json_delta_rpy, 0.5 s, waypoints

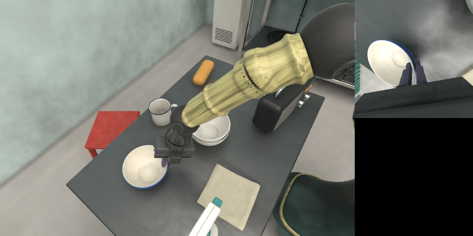R 582 400 65, 23 21 -95, -67 -67 -31, 12. Camera 332 593 668, 43 -46 -77, -79 -61 -8

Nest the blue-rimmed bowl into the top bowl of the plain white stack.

{"arm": {"position": {"x": 2.7, "y": -3.2, "z": -0.7}, "rotation": {"roll": 0.0, "pitch": 0.4, "yaw": -0.3}, "grip": 0.00}}
